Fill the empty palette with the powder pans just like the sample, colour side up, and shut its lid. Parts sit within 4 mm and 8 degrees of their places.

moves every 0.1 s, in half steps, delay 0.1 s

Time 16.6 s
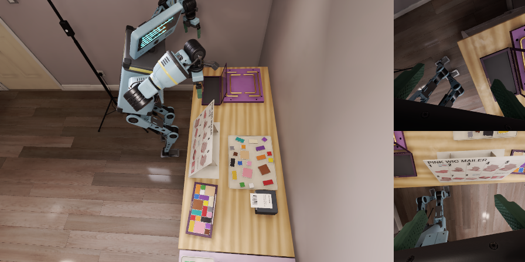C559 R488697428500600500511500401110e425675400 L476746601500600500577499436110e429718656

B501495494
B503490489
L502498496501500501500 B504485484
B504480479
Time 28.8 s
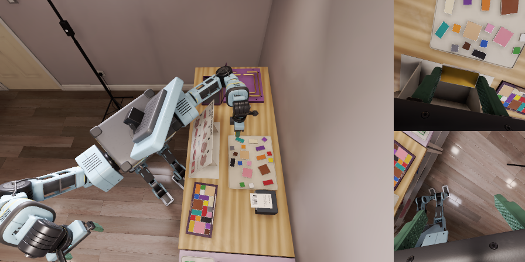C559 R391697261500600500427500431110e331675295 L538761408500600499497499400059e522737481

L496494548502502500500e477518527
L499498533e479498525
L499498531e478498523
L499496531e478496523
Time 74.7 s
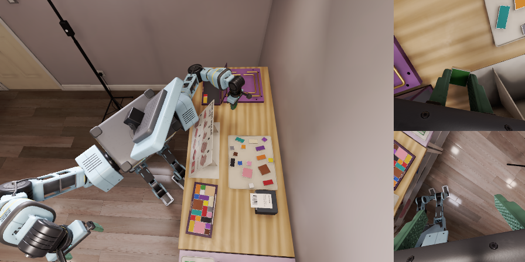C559 R391697261500600500427500431110e331675295 L538781464500600500443500418029e475749507

L443484594500476502500e405482513
L443490594502478500500e405496505
Re500500500 L443496594502478500500e412504499
L443500596500478500500
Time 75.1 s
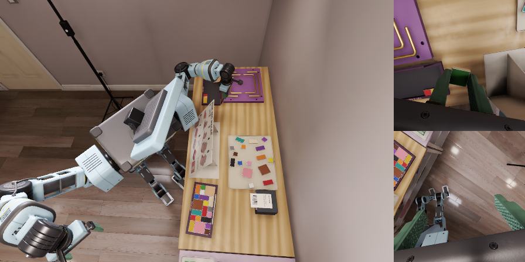C559 R391698261500600500427500431110e331676295 L525778484500600500458500409029e454748509

L446504598500478500500
L448514599500478502500
L452518601500480502500
L457524602502482500500
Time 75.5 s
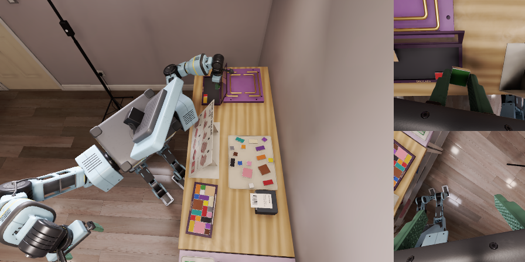C559 R391697261500600500427500431110e331675295 L514779506500600499473499404029e439749506

L461532601502482500500
L464540598502482500500
L472546598502482500500
L482552596500484500500
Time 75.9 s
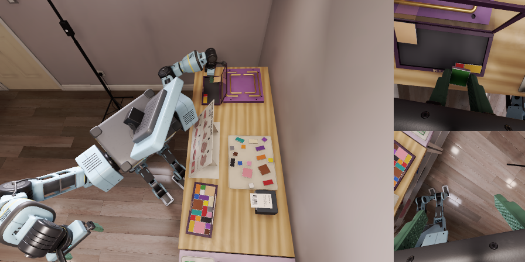C559 R391697261500600500427500431110e331675295 L505787528500600499486499401029e434751504

L492558592500488500500
L497568589
L504574585e544528505
L512576583e558534504
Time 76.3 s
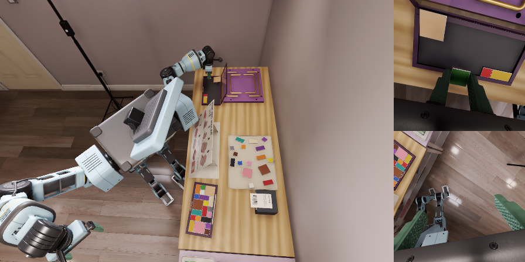C559 R391697261500600500427500431110e331675295 L503800547500600498494498400029e441754505

L518574574
L522570561
L520560543
L514546528
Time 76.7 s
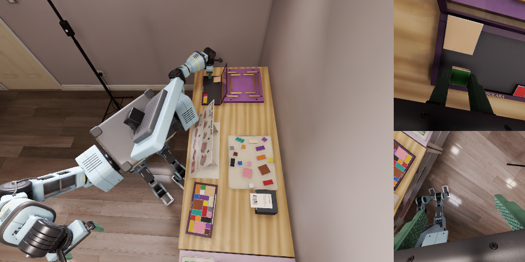C559 R391697261500600500427500431110e331675295 L506816562500600498493498400029e454759506

L509528514
L507510505502500500500
hold
hold
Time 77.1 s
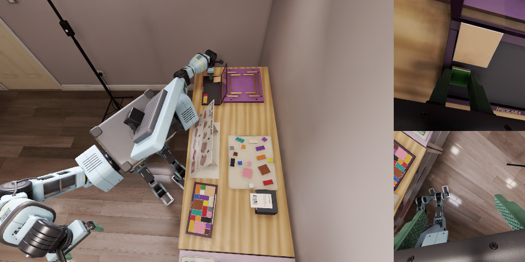C559 R391697261500600500427500431110e331675295 L507821565500600500493500400029e457760506

hold
L490502500
L480504502500502500500
L484504501
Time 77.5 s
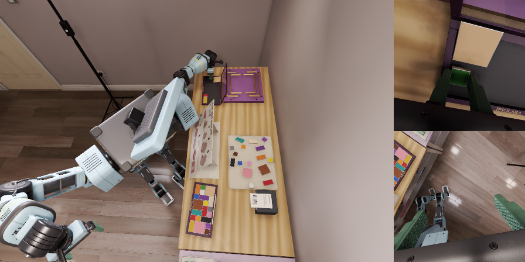C559 R391697261500600500427500431110e331675295 L505821565500600500493500400029e456760506

L496504501
L502506500
L502508500
L500506502
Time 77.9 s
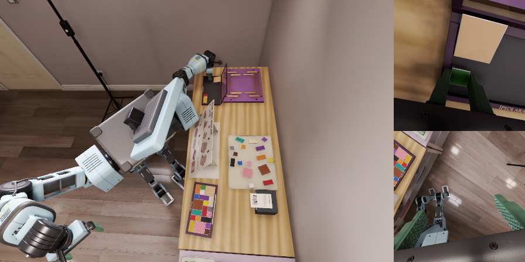C559 R391697261500600500427500431110e331675295 L505822565500600500493500400029e455761506

L500504502
L504502501
L507502503
hold
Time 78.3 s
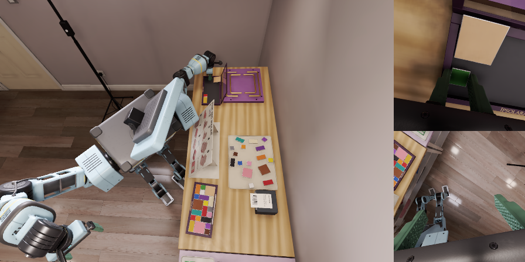C559 R391697261500600500427500431110e331675295 L505823565500600500493500400029e457761506

hold
hold
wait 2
L500500500500500500540
hold
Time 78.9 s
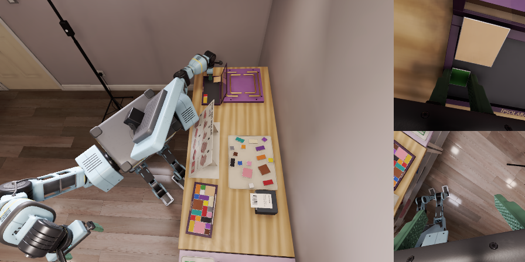C559 R391697261500600500427500431110e331675295 L505823565500600500493500400029e457761506

hold
hold
hold
hold
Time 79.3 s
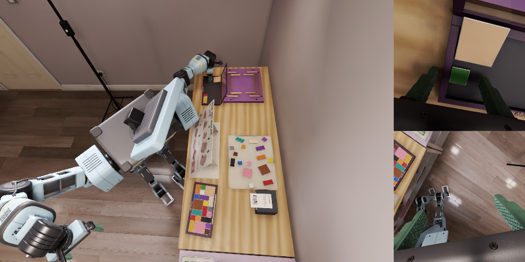C559 R391697261500600500427500431110e331675295 L505823565500600500493500400069e457761506

L504492499
L512476497500500498500
L528472490499500488500
L551484481499498476500
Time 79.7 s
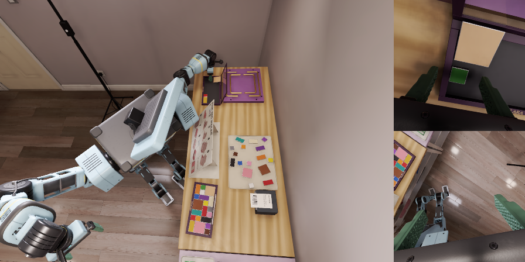C559 R391697261500600500427500431110e331675295 L508819565504600500492500400069e456760506

L559496479498498474500
L553500482498500480500
L534500488497500488500
L515500495
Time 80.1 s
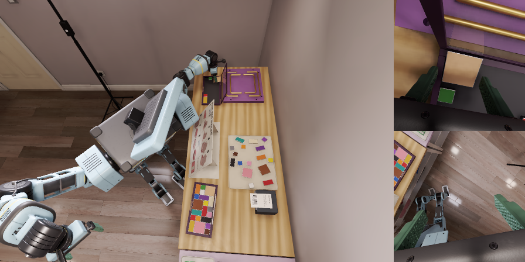C559 R391697261500600500427500431110e331675295 L519819561518598498493499400069e456763505

hold
hold
L502508500502500498500
L506516501
L508518498
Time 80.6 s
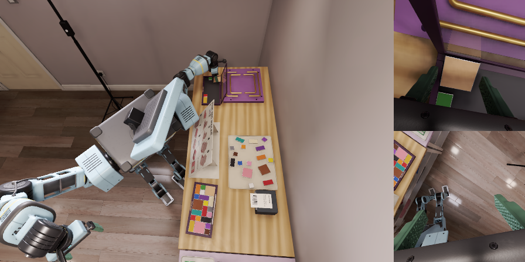C559 R391697261500600500427500431110e331675295 L519820561520598499493500400069e457764505

L508514498500500498500
L504508499
L500504500
hold
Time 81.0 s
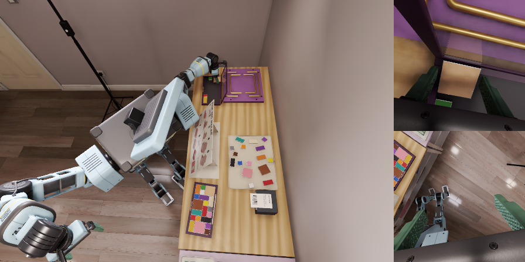C559 R391697261500600500427500431110e331675295 L521822560521598499493500400069e457765504

hold
L500500500
hold
L500500500500500500486
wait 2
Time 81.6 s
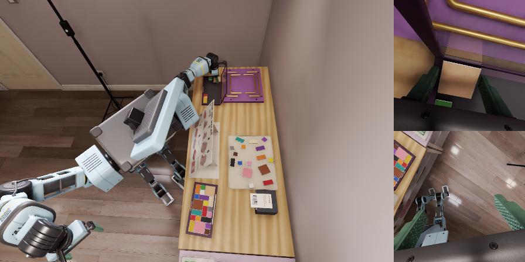C559 R391697261500600500427500431110e331675295 L521823560521598499493500400059e457766504

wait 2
L500498500501500504495
L498496500501500506500
L494496499500500510500
L488498501501500512500
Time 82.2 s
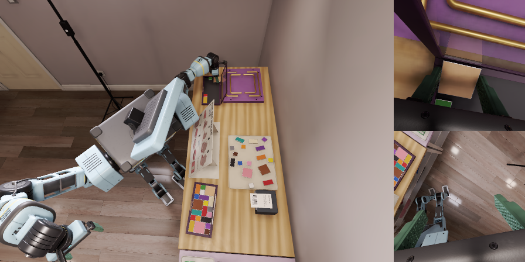C559 R391697261500600500427500431110e331675295 L520822560518598499493500400059e458764505

L488498503500500510500
L490500502500500508500
hold
L498500500
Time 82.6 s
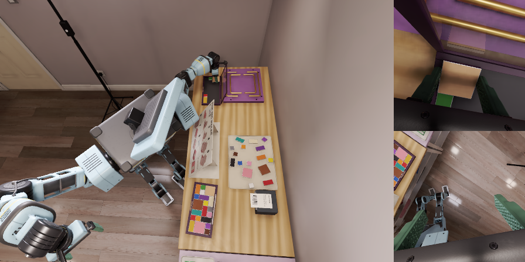C559 R391697261500600500427500431110e331675295 L518822561511599499493500400059e460763505

hold
hold
L498500498
L496502499
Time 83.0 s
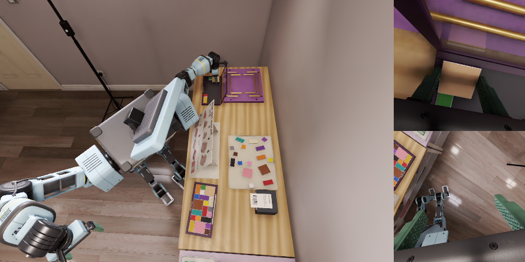C559 R391697261500600500427500431110e331675295 L518822561510599499493500400059e459763505

L496502499501500504500
L498502500502500508500
L502502500501500514500
L502502500501500516500
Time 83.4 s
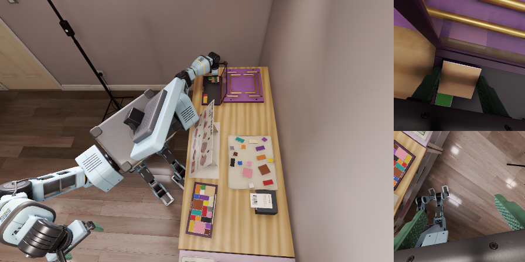C559 R391697261500600500427500431110e331675295 L517823561507600500493500400059e461762505

L500502502501500512500
hold
L502500500
hold
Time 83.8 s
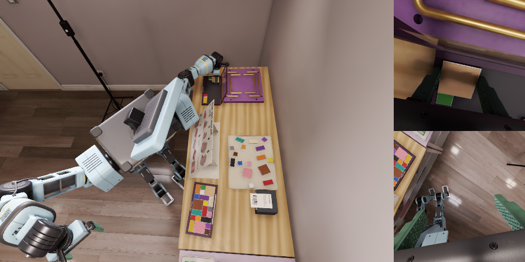C559 R391697261500600500427500431110e331675295 L517823561499600500494500400059e464761506

L502500502
hold
hold
hold
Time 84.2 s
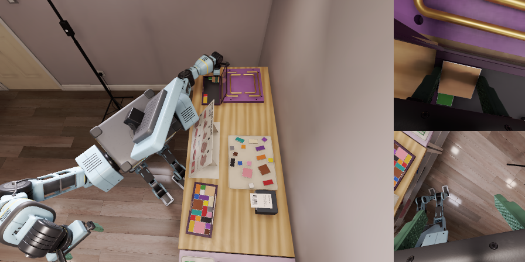C559 R391697261500600500427500431110e331675295 L518823561499600500494500400059e465761506

L502500500500500500515
L502500500500500500506
hold
hold
hold
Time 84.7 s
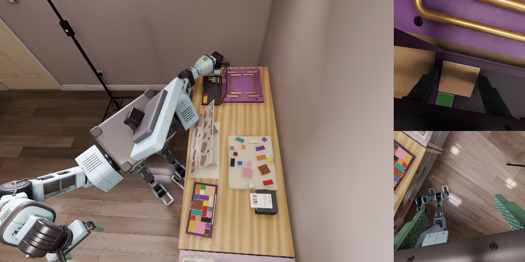C559 R391697261500600500427500431110e331675295 L518823561499600500494500400065e465761506

hold
L499490496
L498474492
L497456478
L499444457
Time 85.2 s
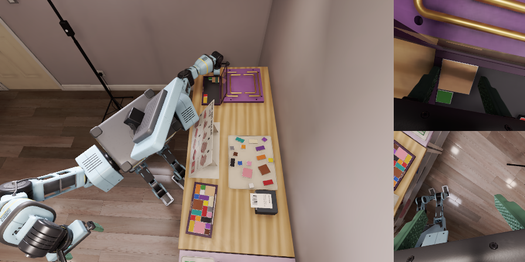C559 R391697261500600500427500431110e331675295 L518819560499600500494500400065e461759506

L498436437
L499434422
L502434414500502498500
L505436409500508500500
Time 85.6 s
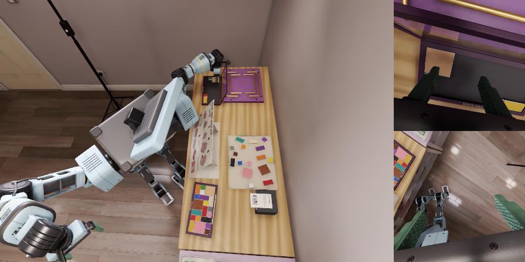C559 R391697261500600500427500431110e331675295 L518805545500600501493501400065e450757506

L508440404498512500500
L513444401498514500500
L515450400498516500500e493472506
L518456398498520500500e502466510
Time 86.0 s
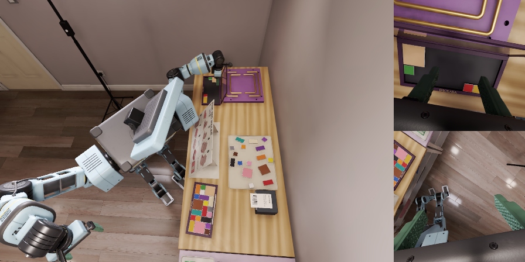C559 R391697261500600500427500431110e331675295 L520793525500600501485501401065e446754507

L522460395498520500500
L528462394498520500500
L530466395498522500500
L530472393498524500500
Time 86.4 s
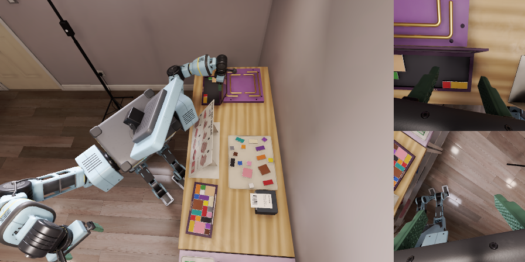C559 R391697261500600500427500431110e331675295 L524784503500600501470501405065e452751508

L528478394498524500500
L528484394498522500500
L528492394498524500500
L528498396498524500500
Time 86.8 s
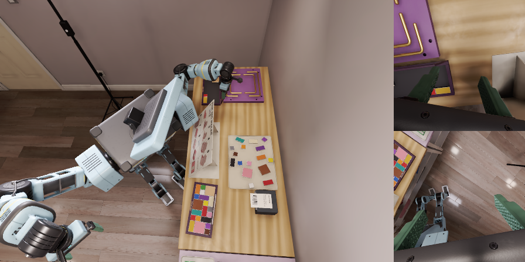C559 R391697261500600500427500431110e331675295 L530780480500600501454501411065e465749508

L531502397498524500500
L533506397498524500500
L534510394498526500500
L532514395500526500500
